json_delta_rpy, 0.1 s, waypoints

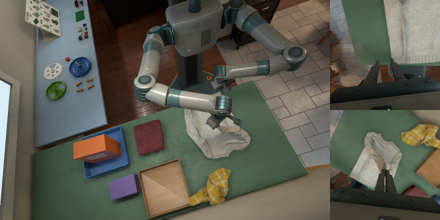R 646 -90 274, 0 0 -100, 46 -89 0, 5. L 405 91 123, 0 28 -96, 3 -96 -28, 40. Base. Camera 898 -292 1244, -40 -4 -91, 27 95 -16

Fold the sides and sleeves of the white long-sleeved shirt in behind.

{"right": {"position": {"x": -0.2, "y": -0.6, "z": -0.8}, "rotation": {"roll": -0.1, "pitch": 0.0, "yaw": 0.0}, "grip": 0.05}, "left": {"position": {"x": 20.7, "y": 48.0, "z": 15.8}, "rotation": {"roll": -5.2, "pitch": -0.2, "yaw": 0.3}, "grip": 0.32}, "base": {"forward": -0.5, "left": 0.0, "turn_left": 0.0}}
